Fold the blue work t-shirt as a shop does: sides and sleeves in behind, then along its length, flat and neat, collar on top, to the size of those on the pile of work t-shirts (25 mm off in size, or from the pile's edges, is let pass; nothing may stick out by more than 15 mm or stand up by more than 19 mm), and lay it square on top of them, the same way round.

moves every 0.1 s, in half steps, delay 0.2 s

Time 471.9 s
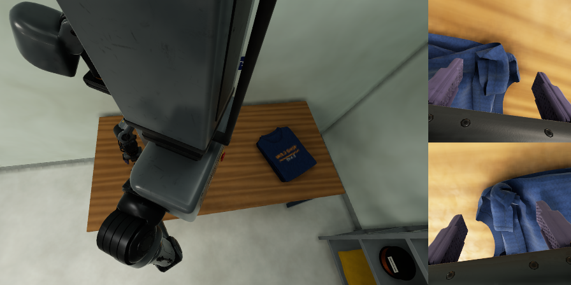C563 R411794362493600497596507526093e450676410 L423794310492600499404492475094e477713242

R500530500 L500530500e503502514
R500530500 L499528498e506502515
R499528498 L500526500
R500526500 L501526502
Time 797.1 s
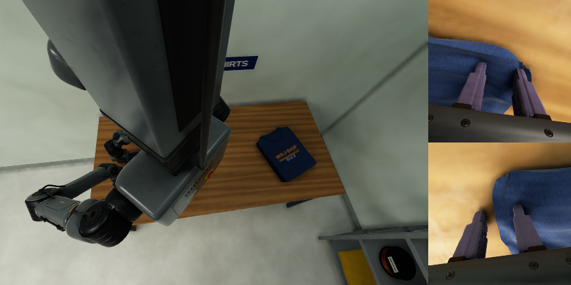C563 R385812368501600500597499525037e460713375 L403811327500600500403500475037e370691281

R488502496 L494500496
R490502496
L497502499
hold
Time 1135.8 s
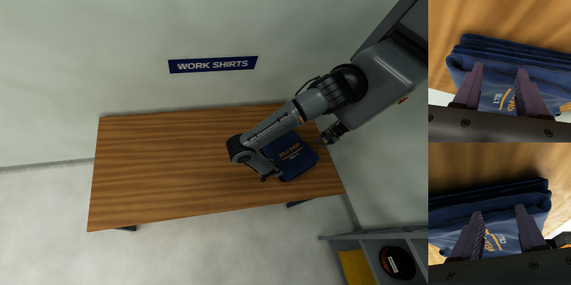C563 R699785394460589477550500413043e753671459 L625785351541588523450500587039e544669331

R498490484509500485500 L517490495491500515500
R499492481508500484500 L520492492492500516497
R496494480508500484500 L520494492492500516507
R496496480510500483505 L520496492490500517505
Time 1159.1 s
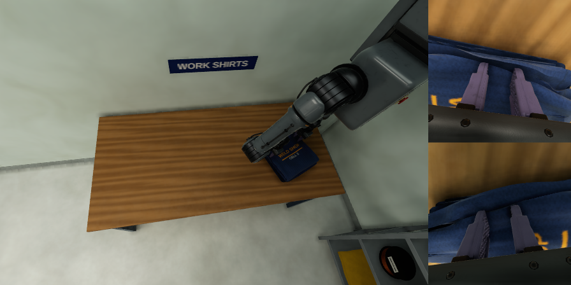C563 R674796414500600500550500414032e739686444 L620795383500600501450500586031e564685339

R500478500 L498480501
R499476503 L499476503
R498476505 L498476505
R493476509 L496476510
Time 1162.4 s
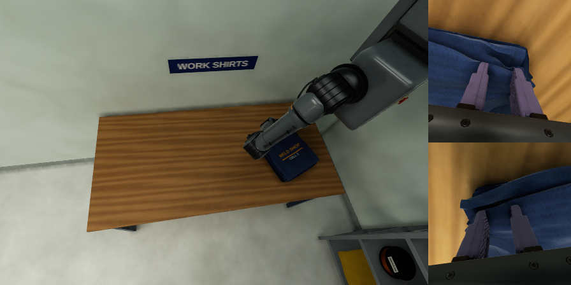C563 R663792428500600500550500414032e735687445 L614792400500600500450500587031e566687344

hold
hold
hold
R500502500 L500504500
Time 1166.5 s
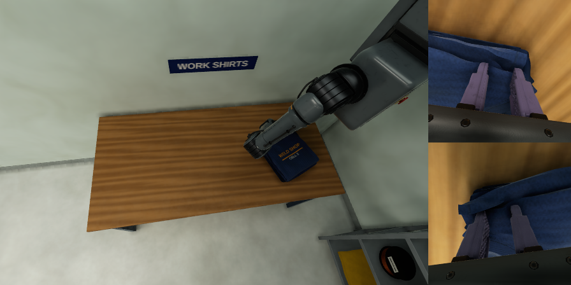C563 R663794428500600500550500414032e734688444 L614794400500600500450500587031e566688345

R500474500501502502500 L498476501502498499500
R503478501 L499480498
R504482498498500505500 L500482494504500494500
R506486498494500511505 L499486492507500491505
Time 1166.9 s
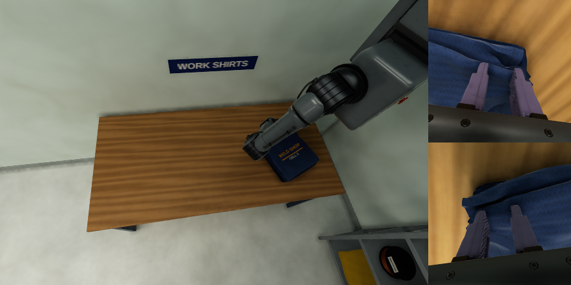C563 R663789428499600500550501413032e737687445 L613789400500600501450500586031e565687342

R512488497493500514500 L495488487506500489500
R518486497493500514500 L493488483507500486504
R524488495493500514500 L491488478507500486500
R526490494493500514506 L489490474507500486500
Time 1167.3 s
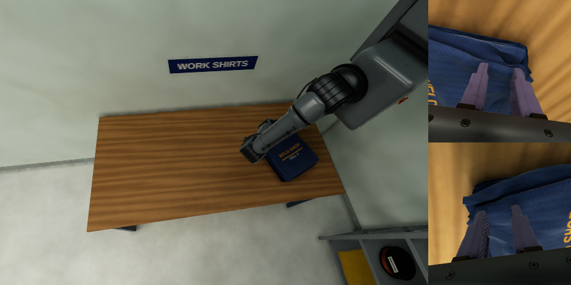C563 R666786428490599495550501413032e744683447 L613786397509599506450499586037e560683337

R527492493491500515500 L491492473509500485500
R527494493491500515500 L491494473509500485504
R526498494491500515500 L494498474507500486500
R527500493491500515504 L496500474507500486507
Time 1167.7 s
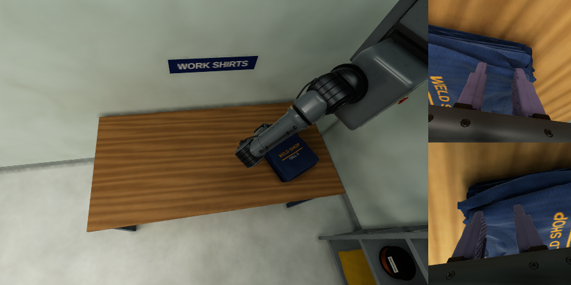C563 R671783426480597489549501413038e753677449 L610784391519597512449499586035e554677330

R527502493493500516500 L498502473509500485500
R529504490493500516500 L497502471509500485500
R530506488493500514500 L497504471508500484500
R530506490493500514505 L497506471509500485505
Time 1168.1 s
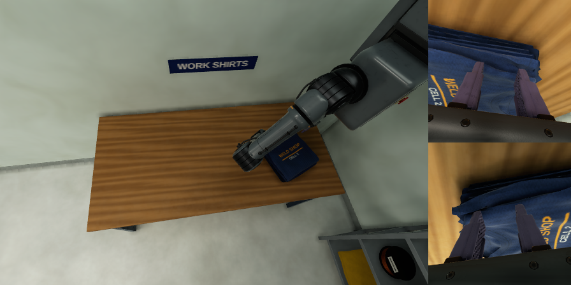C563 R678784424469594483549501413042e759671449 L610784385530594518449499586042e551672324

R528508489491500515500 L497508471507500486500
R530508488491498515500 L500510468507500486500
R528508489493500514500 L497510471507500486500
R527512487493500514504 L499510472509500485504
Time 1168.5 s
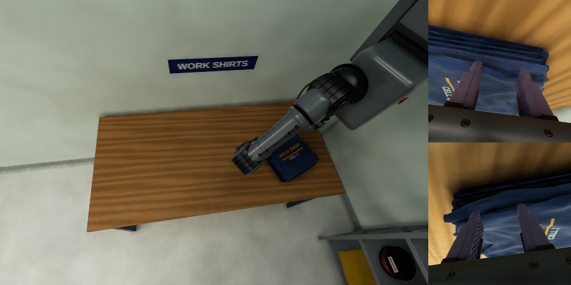C563 R684785422459588477550501413047e763668449 L609785379540589524449500586047e549669320

R523512486493500514500 L500512474507500486500
R521510487492500512500 L501512476507500486500
R518512486492500512500 L501512480508500488500
R514512488494500511500 L503512481506500489500
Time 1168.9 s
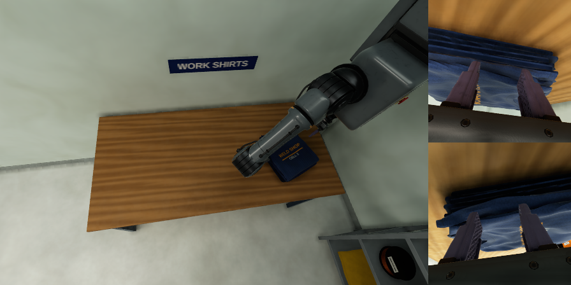C563 R689787419451582472550500413051e765667447 L609788373549582529449500586051e550668318

R510512487494500511500 L504512483506500489500
R507512491496500510503 L503512486506500489503
R506516489495500509500 L506514489505500491500
R504518490496500506500 L507516491504500494500
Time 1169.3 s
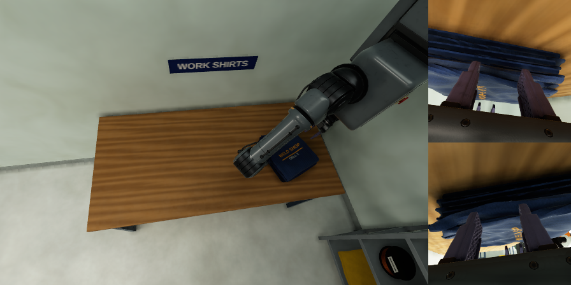C563 R692790416444577469549501413051e764669446 L610790369556576533449500586051e552669318

R503518490496500506500 L508520493504500494500
R503518490496500506500 L508520493502500495500
R503518490498500505500 L508518494502500495500
R501516493498500505500 L507516495502500495500
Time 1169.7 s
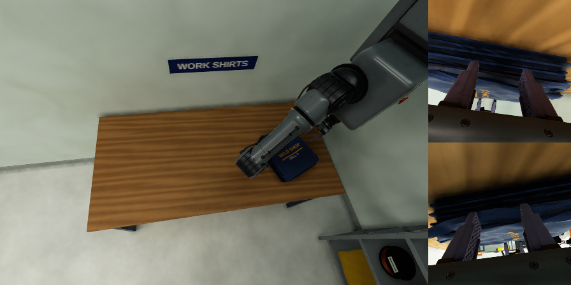C563 R693794414440573466549500413054e761672443 L612794367559573535449500586054e555673319

R500510496 L504510498
hold
hold
hold
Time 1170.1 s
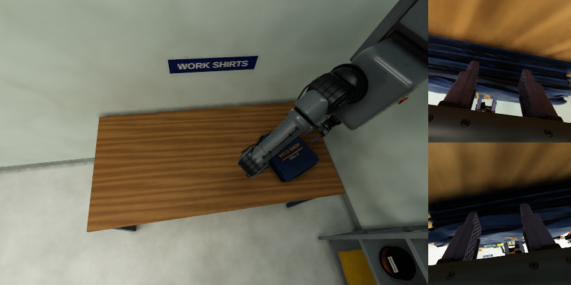C563 R693796413438571465549500413054e759674442 L613797367561571536449500586054e556675321

R500502500
R497502499 L503500501
R495502498 L505500502
R493502499 L506502504
R493504499 L504502505
R492502497 L504500505
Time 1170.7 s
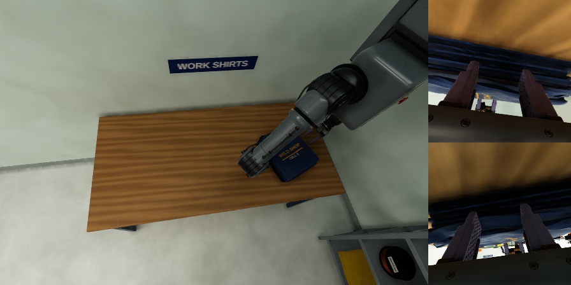C563 R692797413438571465549500413054e759675442 L613797367561571536449500586054e557675321

R492502497 L506500504
R492502497 L507500506
R492502497 L507500506
R491502495 L506500504
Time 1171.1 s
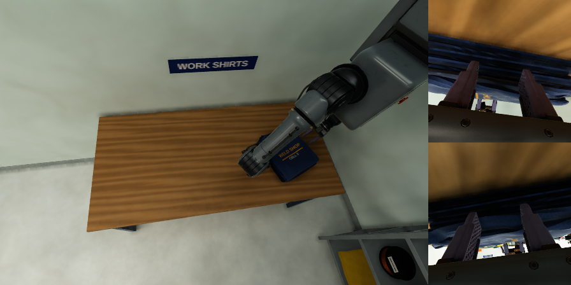C563 R690797412438571465549500413054e758675442 L614797368561571536449500586054e557675321

R490502496500498500500 L508500503
R490500496 L509500505
R490500496 L509500507
R491500493 L509500505
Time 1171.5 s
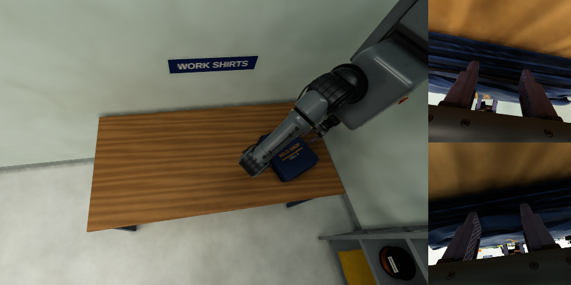C563 R688798411439571465550500413054e757676441 L616797369561571536449500586054e558676321

R489500494 L509500505500502500500
R490498496 L509500505
R492498497 L507500506
R491500495 L508500503
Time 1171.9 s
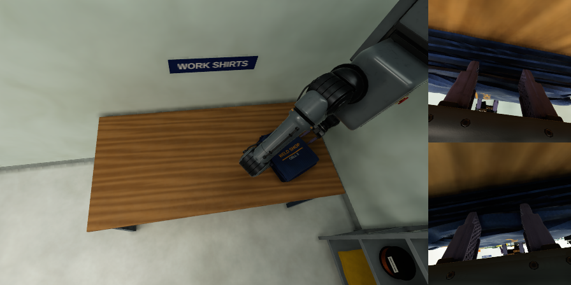C563 R686798410439571465550500414054e756677441 L618797371561571535450500587054e558677322

R491500493 L509500505
R491498495 L509500505
R491498495 L506500504
R491498495 L506500504
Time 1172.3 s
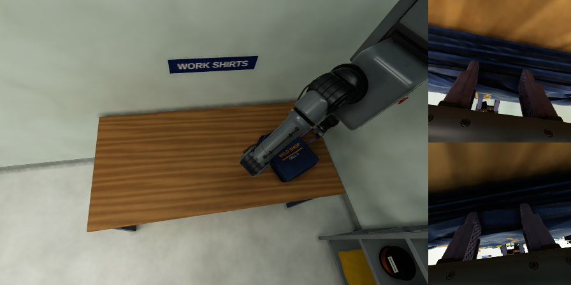C563 R684798409439571465550500414054e756678440 L620797372561571535450500587054e559677322

R491498495 L508498503
R494496496 L508498503
R494496496 L506500504
R494498496 L505500502
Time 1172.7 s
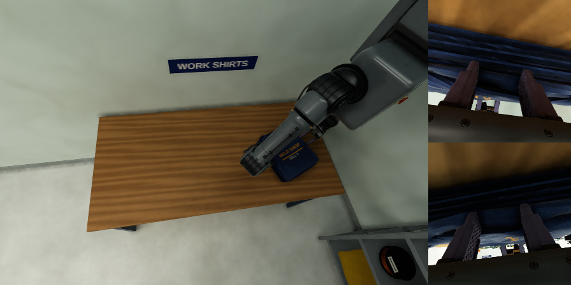C563 R682797408439571465550500414054e755678440 L621797372561571535450500587054e559678323

hold
R497500497
L501500502
hold
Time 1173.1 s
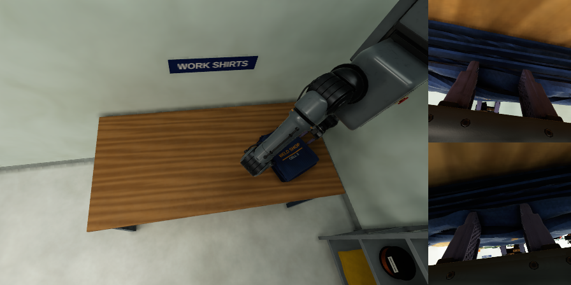C563 R681797407439571465550500413054e755678440 L622797373561571535450500587054e560678323

R500500500
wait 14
R500500500 L499498498
R506492504 L494492496
R512484508 L486486493
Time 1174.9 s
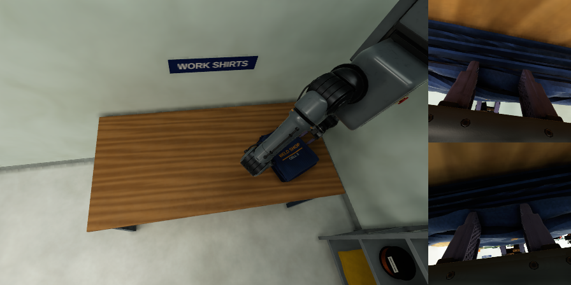C563 R681796407439571465550500413054e755678440 L622797373561571535450500587054e560678323

R517482510499500498500 L481482491501498502500
R519480509 L481480491499498503500
R519478509501500497500 L480478489497500503500
R521478513504500494500 L481478491498500505500
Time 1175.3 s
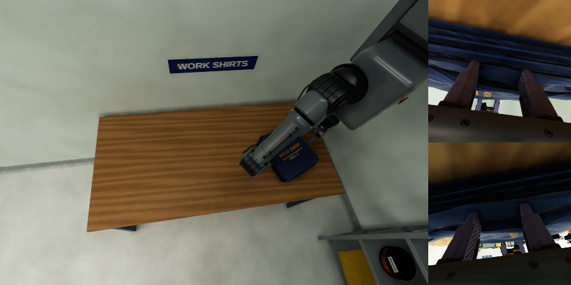C563 R684793409439571465550500413054e759674442 L619793371560571536449500586054e556674320

R515478511503500492500 L485476489496500506500
R509476505503500492505 L491474493497500508505
R503474503507500491500 L496474500496500510500
R502472499508500488500 L498474501494500511500
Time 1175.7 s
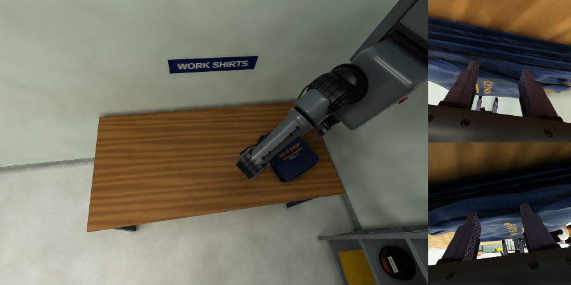C563 R688788411443575466550499414054e764669444 L616788369557575533450500586054e552669316

R500472500507502486500 L501472502492500512500
R497472499507502486504 L502472499491500515506
R497472497509500485500 L504472500491500515500
R497472497509500485504 L505470502491500515504
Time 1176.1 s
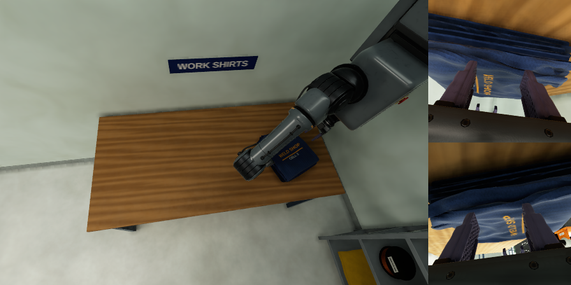C563 R688782411450582471550500413063e767665446 L615782369550581529450500586063e549665314

R495470498509500485500e505490511 L504470505492500516500
R495468498508500484505 L506470504492500516505
R492468497508500484500 L508468503491500515500
R491468495508500484504 L506468504491500515504e493496505
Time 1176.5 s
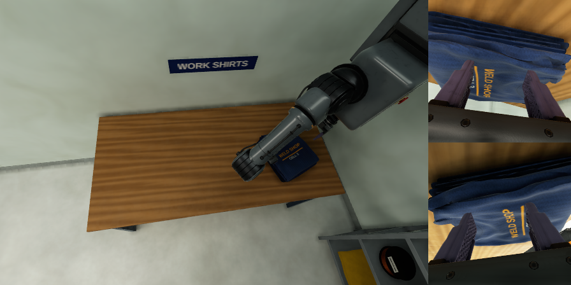C563 R687775411460589477550500413072e769662447 L616776370540589523450500586072e548662313

R493468494509500485500 L506468504492500516500
R494468496509500485503 L507466506492500516504
R494466496507500484500 L509466501491500515500
R492466497507500486503 L505466502493500514500
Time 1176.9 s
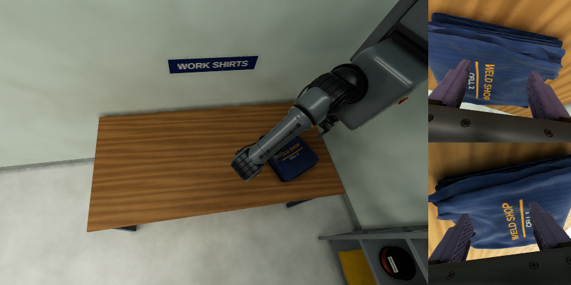C563 R686768410471594483550500413079e769662447 L617768371529594517450499586080e548662313

R494466496508500488500 L506466504494500511500
R495466493506500489503 L508466503494500511505
R494466496506500489500 L509466505494500511500
R492466497506500489500 L508466503494500511503
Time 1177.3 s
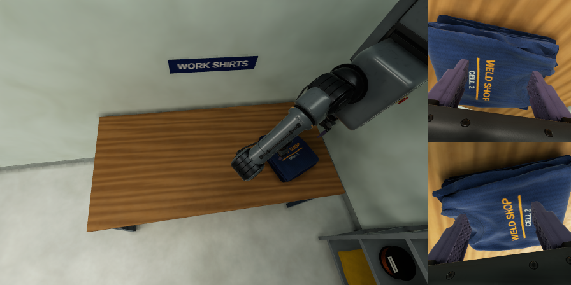C563 R685760409480597489550500413085e768664446 L619760371519597512450499586085e548663314

R493466494504500490500 L507468501493500509500
R493468494505500491504 L507468501495500509500
R494468496505500491500 L509468505495500509500
R494470496505500491500 L508470503495500509503
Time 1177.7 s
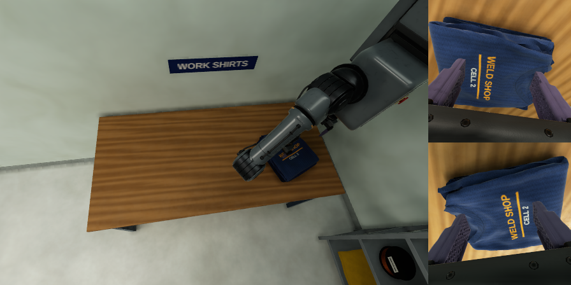C563 R683753408488599493550500413089e767666445 L620753372512599507450500586088e550665314

R494472496505500491500 L508472503495500509500
R493472494505500491503 L507472501495500509500
R498474494503500492500 L507474501497500508500
R495476498504500494500 L503476503496500506503e544514475
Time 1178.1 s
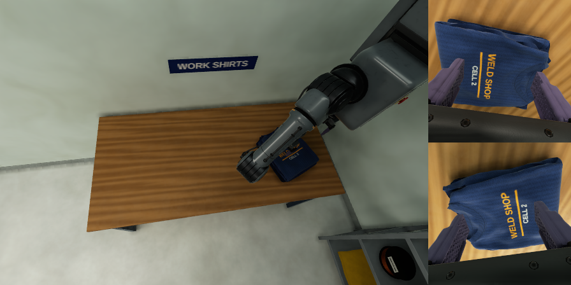C563 R682746407495600497550500413092e764669444 L622746373505600504450500586091e558669311

R496480495504500494500 L503478503496500506500e548514474
R497482497502500495500 L506482500496500506500e535512486
R497488497501500497500 L502490504
hold
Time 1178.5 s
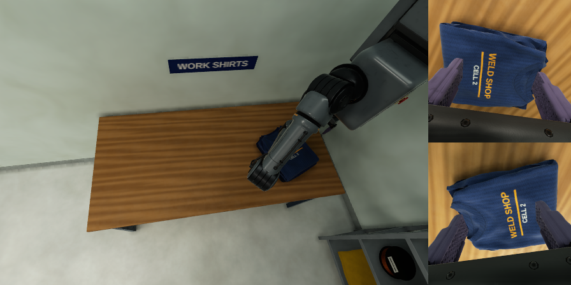C563 R681741406499600500550500413092e762671443 L623741373501600501450500586094e566672306

hold
L500500500
hold
hold
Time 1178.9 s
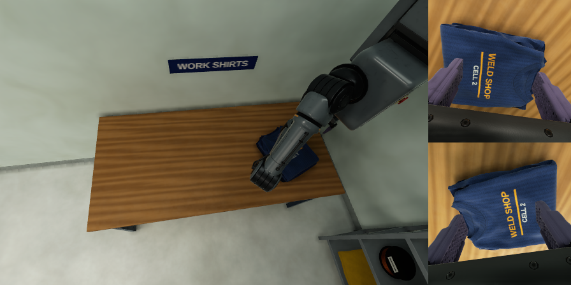C563 R680740406500600500550500413092e762671444 L623740373499600500450499587094e566672306

R500502500501494502500 L501502502504506498500
R500504500502486504500 L498504501506514498500
R499506503502484506500 L494506502506516500500
R500506500501484508500 L501506502506518498497
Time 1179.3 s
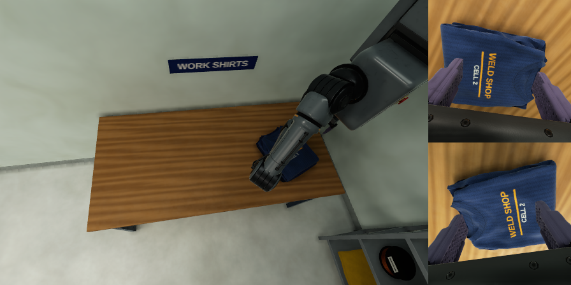C563 R681740406499600500552501415092e761671447 L624740373500600502453498588094e562672309

R501506502501482508500 L499506503506518498500
R501508502500482506497 L501508502507518497495
R499508498500484506507 L499508503507516497505
R500506500502486506500 L496508502506516498500
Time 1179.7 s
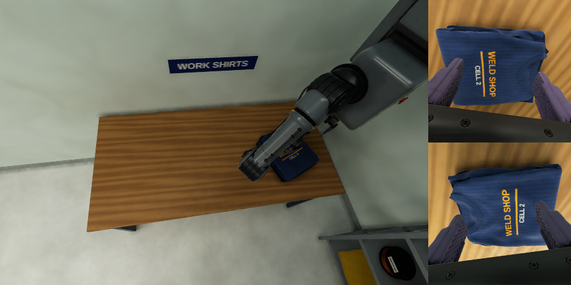C563 R680742406493600501563505423092e754669460 L624742374502600507465494593091e550671324

R500506500502486504500 L499508498503514497500
R502506495500486504505 L501508497505514496500
R503506497500484506500 L500508496506516498500
R496508506501482508500 L491508504506518500503
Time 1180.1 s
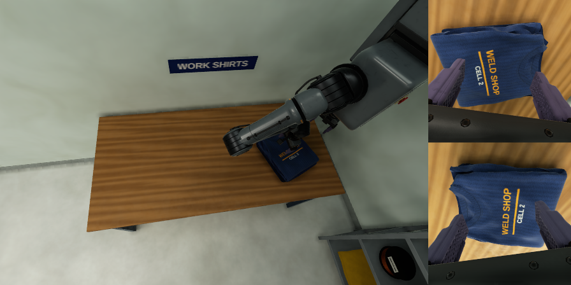C563 R680743406489599502571509430089e740667474 L623743374505599511475490596089e538666347

R505508502502486504500 L491508499504516498500e486466592
R509504501e479490513 Le494482544
R504502500500498500500e527500493 Le497494510
Re537504489 L501502497500500500503e498500496
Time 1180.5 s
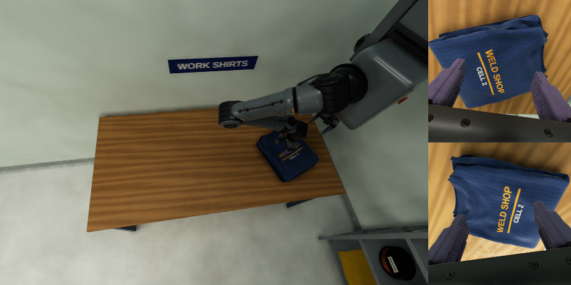C563 R680744407484599501578513438087e721662486 L622744375507599514487487598089e534659368

L499500498500500500495
Re523506488 L498500501
hold
R503500501e530506483 L502500499500500500504
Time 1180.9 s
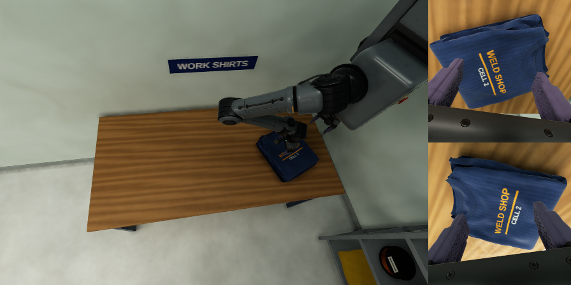C563 R681745407484599501578513439087e728663483 L622745374507599514487487598093e533659367

Re531510481
Re528510480
Re522510480
Re523510478
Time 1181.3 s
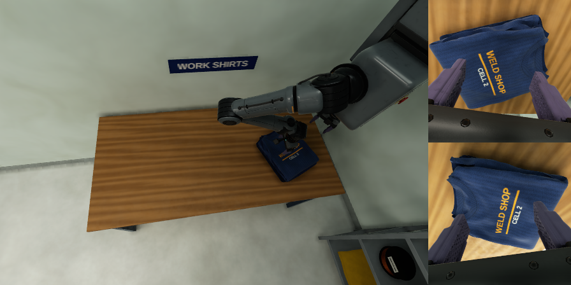C563 R681744407485599501578513439087e735665479 L622745374507599514487487598087e533659367

Re526512474
Re527512472
Re526512470
Re528512467
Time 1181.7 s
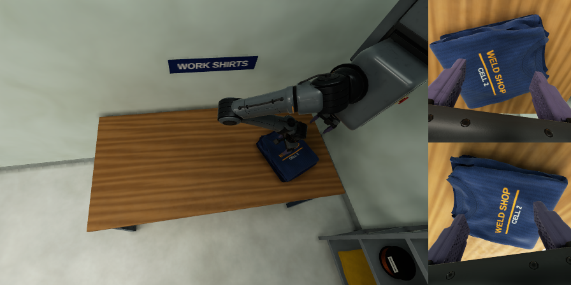C563 R681744407485599501578513439087e742667473 L622745374507599514487487598087e533659367

Re531512464
Re532510461
Re531510459
Re530508457
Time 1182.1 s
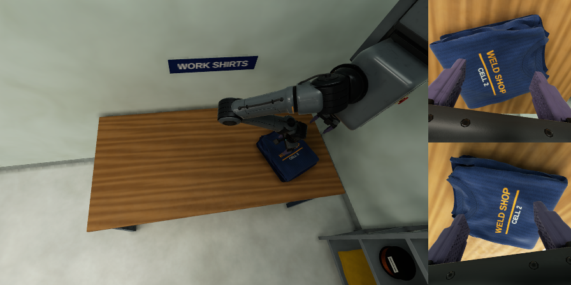C563 R681744407485599501578513439087e749670465 L622745374507599514487487598087e533659367

Re531506455
Re530504453
R499502503501498502503e528500463 L503502501502504499503
R499506503502490504500e525488483 L501506502504510498500e505486559
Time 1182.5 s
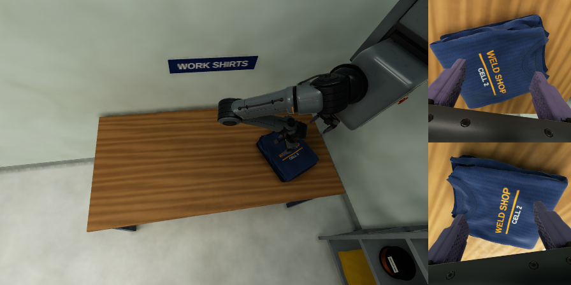C563 R681744407485599501578513439087e756671455 L622745374507599514487487598087e533659367

R500508506502484506500 L500508504506516498500e497490514
R500510504503480507496 L497510503507520497493e491504445
R499512498502476510500 L492512497510524498500e491508430
R501514502503474512491 L491514504513528499491e494502455
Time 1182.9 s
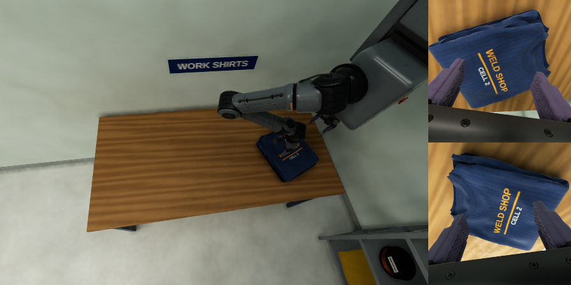C563 R681746408482598501583516446090e760668454 L622746375510598517495484599090e533658367

R502514506503472512500 L491516510514530497500e494494470
R503516503503470512500 L493518505514530497500e492492475
R501518502503468512500 L493516505512530497500e492492475
R502518504503468512495 L496518506511532495495e490488471
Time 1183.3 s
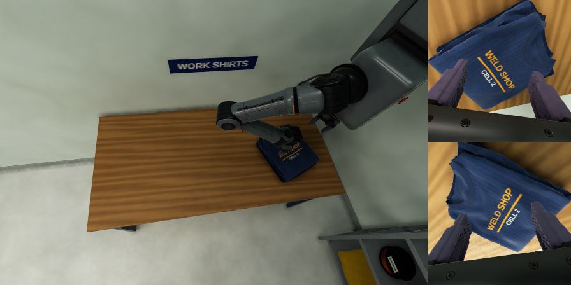C563 R681749408473596498590524465081e763663457 L620749376516596523516475595081e531658360

R502518506503468512500 L493520505513532495500e492488469
R502518504503468514500 L493520503514532497500e492490471
R502520504503468514500 L493520503512532497500e494490474
R502520506503468512495 L493520503512532497495e494490474
